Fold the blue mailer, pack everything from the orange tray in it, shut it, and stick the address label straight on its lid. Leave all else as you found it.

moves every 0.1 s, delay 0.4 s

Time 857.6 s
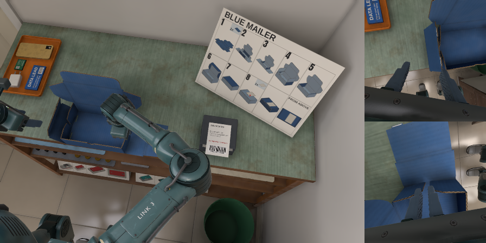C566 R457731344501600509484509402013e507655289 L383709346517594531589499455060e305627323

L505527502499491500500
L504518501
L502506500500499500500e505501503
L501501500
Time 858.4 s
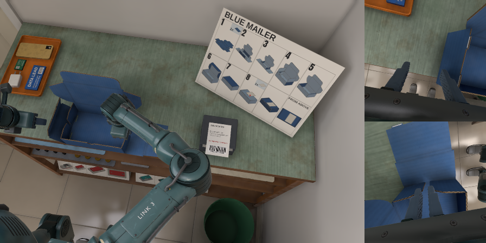C566 R457731344501600509484509402013e507654289 L381721349506594533599500484060e312633328

L511500499
L513500498
L513500498
L512500499
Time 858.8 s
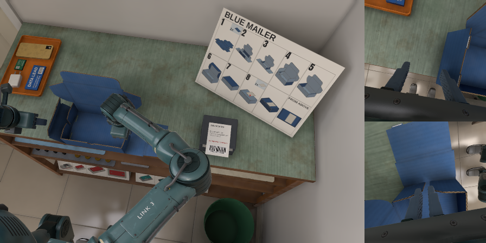C566 R457731344501600509484509402013e507654289 L381721349506594533599500484060e313633328

L513500499
L513500499
L513500498e514498503
L512502498
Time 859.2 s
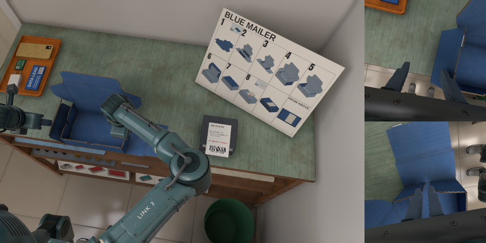C566 R457731344501600509484509402013e507654289 L386721348506594533599500484060e318634330

L512503498
L512503498
L512504498
L512505498
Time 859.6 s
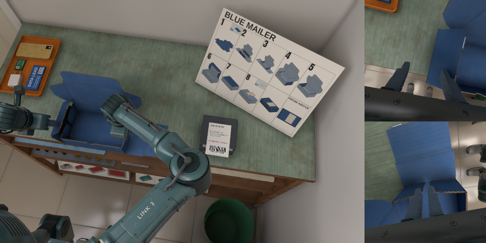C566 R457731344501600509484509402013e507654289 L392721347506594533599500484060e323634331

L511506499
L510508499
L509509499
L507510500
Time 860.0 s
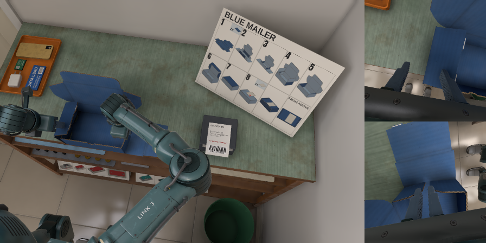C566 R457731344501600509484509402013e507654289 L397723346506594533599500484060e329635333

L505510501
L502507501
L501503501
hold
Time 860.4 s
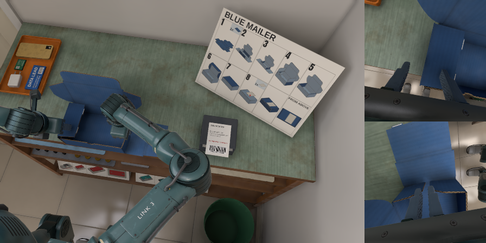C566 R457731344501600509484509402013e507654289 L401726346506594533599500484060e333638334

hold
L501502501500500500496
L502503502
L503504502500500500493
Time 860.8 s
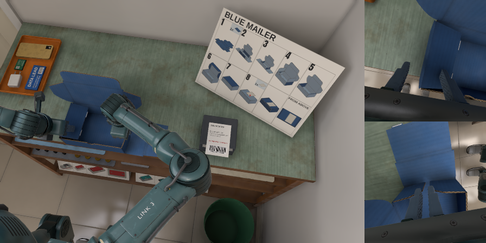C566 R457731344501600509484509402013e507654289 L402728346506594533599500484060e334639334

L503505502
L503505501500500500496
L503505501
L503505501500500501496
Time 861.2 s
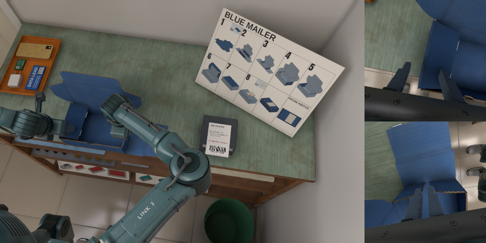C566 R457731344501600509484509402013e507654289 L403729346506594533599499483053e334640334

L503504501
L503504501500500500495e506500500
L503505501
L502505502500500500496
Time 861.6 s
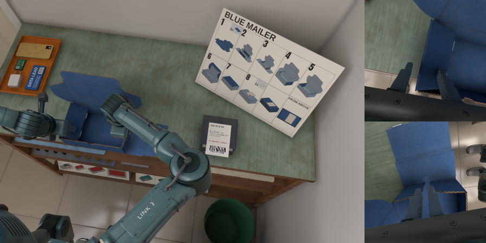C566 R457731344501600509484509402013e507654289 L404730347506594533599499483045e336641334

L502505502
L502504501
L501504501
L500505501500500500496
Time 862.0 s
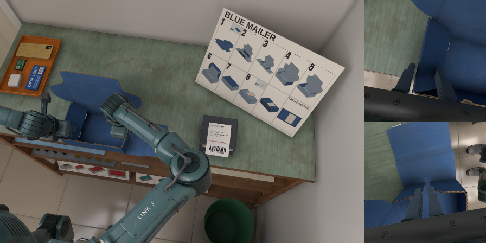C566 R457731344501600509484509402013e507655289 L405732347506594533599499483036e338642334

L500506502
L500506501500500500497
L500505501
L500505501500500500495
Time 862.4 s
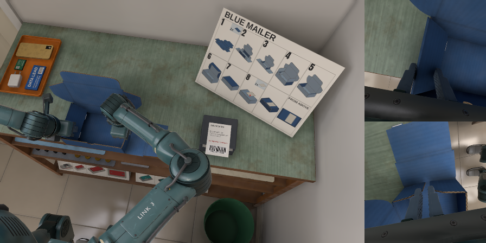C566 R457731344501600509484509402013e507655289 L406733347506594533599500483033e338643334

L500506501
L500507501500500500494
L500507501
L501506500
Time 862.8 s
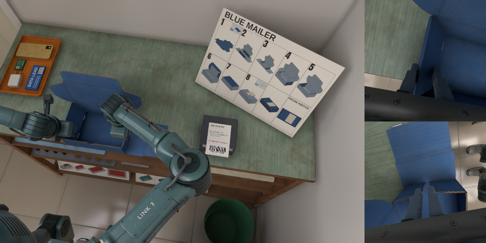C566 R457731344501600509484509402013e507655289 L405735348506594533599500483028e338644334

L501506500
hold
hold
hold
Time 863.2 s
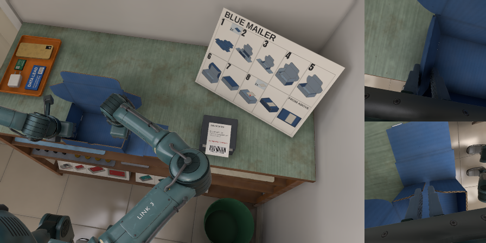C566 R457731344501600509484509402013e507655289 L405736348505594534599500483022e338645334

L500503500500500500495
L499503501500500500490
L498503501
L498503501499500500491
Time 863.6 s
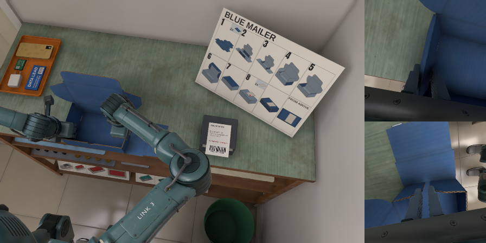C566 R457731344501600509484509402013e507655289 L405737348505594534599500483022e338645334

hold
L499502501
L499502501500500500493
L499502501500500500493
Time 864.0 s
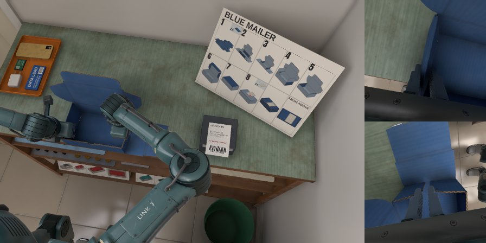C566 R457731344501600509484509402013e507655289 L404737348506594533599499483015e337645334

hold
R501505499
hold
hold
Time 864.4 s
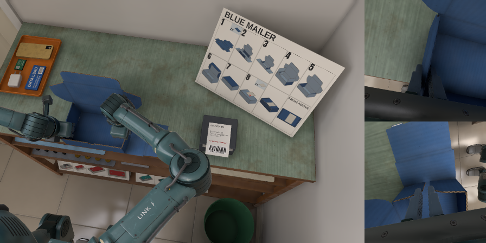C566 R457731344501600509484509402013e507655289 L404737348507594533599499483013e337645334

hold
hold
hold
hold
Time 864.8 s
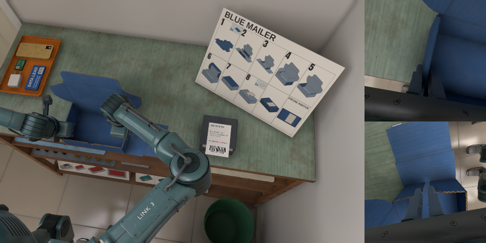C566 R457731344501600509484509402013e507655289 L404737348506594533599499483012e337645334

hold
hold
L501501500500500501490
hold
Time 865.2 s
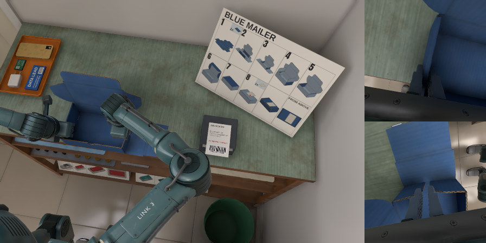C566 R457731344501600509484509402013e507655289 L403737348506594533599499483011e337645334

hold
hold
L501501500500499500500
hold
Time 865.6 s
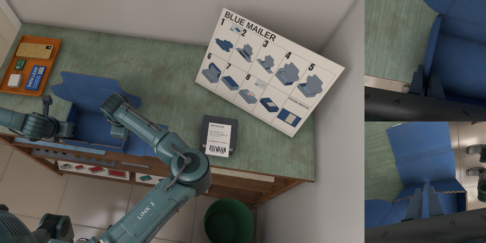C566 R457731344501600509484509402013e507655289 L403737348506594533599500483009e337645334

hold
hold
L502501501
hold
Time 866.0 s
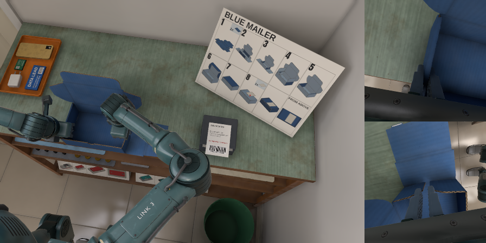C566 R457731344501600509484509402012e507655289 L403737348506594533599500483008e337645334

hold
hold
hold
hold
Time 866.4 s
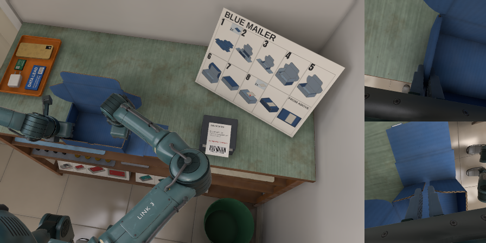C566 R457731344501600509484509402012e507655289 L403737348505594533599500483008e337645334

hold
hold
hold
hold
